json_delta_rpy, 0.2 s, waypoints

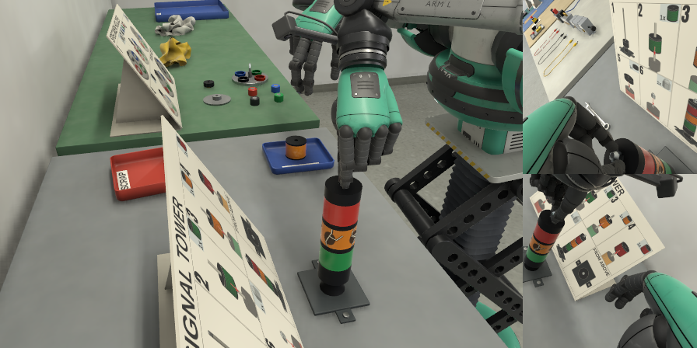R 407 70 267, 0 0 -100, 78 63 0, 75, tips 15 2 125, 24 92 126, 6 92 125, -10 40 66, -21 39 59. L 433 300 217, 1 0 -100, -19 -98 0, 2, tips 15 -35 124, 16 -58 125, 7 -45 63, -10 -43 56, -22 -42 50. Base. Camera 614 761 518, -12 -84 -53, -99 15 -1

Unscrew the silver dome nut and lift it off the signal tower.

{"right": {"position": {"x": -0.1, "y": -0.4, "z": 0.3}, "rotation": {"roll": 0.0, "pitch": 0.1, "yaw": -0.9}, "thumb": {"thumb_x": 0.1, "thumb_y": -0.4, "thumb_z": 0.1}, "index": {"index_x": -0.1, "index_y": -0.3, "index_z": 0.0}, "middle": {"middle_x": 0.3, "middle_y": 0.2, "middle_z": 0.0}, "ring": {"ring_x": -0.2, "ring_y": 0.4, "ring_z": -0.6}, "little": {"little_x": 0.3, "little_y": 0.0, "little_z": -0.1}}, "left": {"position": {"x": 0.6, "y": -0.3, "z": 0.2}, "rotation": {"roll": 0.1, "pitch": 0.1, "yaw": -25.3}, "grip": 0.06, "thumb": {"thumb_x": -0.1, "thumb_y": 3.0, "thumb_z": 0.2}, "index": {"index_x": 0.0, "index_y": -2.2, "index_z": 0.1}, "middle": {"middle_x": 0.0, "middle_y": -0.1, "middle_z": 0.0}, "ring": {"ring_x": -0.1, "ring_y": -0.2, "ring_z": -0.1}, "little": {"little_x": 0.7, "little_y": 0.8, "little_z": 0.6}}, "base": {"forward": 0.5, "left": 0.1, "turn_left": 0.0}}
